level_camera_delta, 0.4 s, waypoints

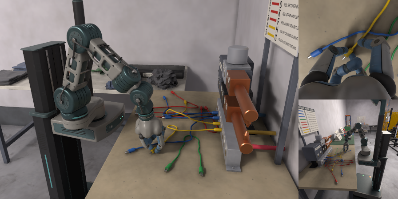R 4 580 897, 14 97 17, 76 0 -65, 10, tips 0 -13 159, 49 0 157, 0 17 160, 23 0 98. Base. Camera 601, -1 38 93, 100 2 0

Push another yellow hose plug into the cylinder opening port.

R500502500500500500490t500510495i500500500m500498499r500500501 B500500500
